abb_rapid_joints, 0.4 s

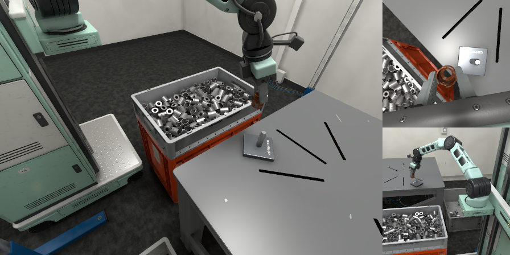R joints 79 62 38 67 -34 44 -11, 601 -716 781, 28 -17 -95, -51 -86 0, 34. Torso joints 551. Camera 175 -966 1078, 42 58 -69, 82 -57 2
MoveAbsJ [79.0,62.1,37.9,67.3,-33.8,43.7,-11.0], vmax, fine, tool0;
g_MoveTo 33.6;
Set_torso [551.0];

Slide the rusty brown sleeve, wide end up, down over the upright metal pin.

MoveAbsJ [79.2,68.0,36.8,53.2,-34.3,48.3,-6.8], vmax, fine, tool0;
g_MoveTo 1.2;
